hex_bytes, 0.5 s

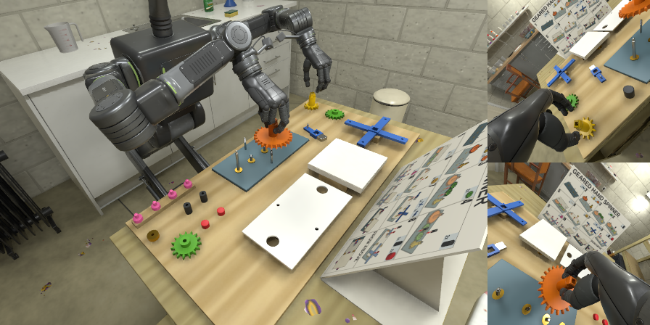R 48 373 592, 0 100 0, 72 0 -69, 16, tips 15 30 124, 24 61 125, 7 62 126, -10 43 56, -22 41 51. L 222 421 915, 0 100 0, -57 0 82, 40, tips 15 -19 124, 24 -75 125, 6 -74 125, -10 -40 66, -22 -39 60. Base. Camera 519, -5 64 77, 100 8 0

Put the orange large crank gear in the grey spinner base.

C465CE818800800800FD48008008008008008008008008008008008008008008007FC803801800800800957800800800800800800800800800800800800800800800800800800
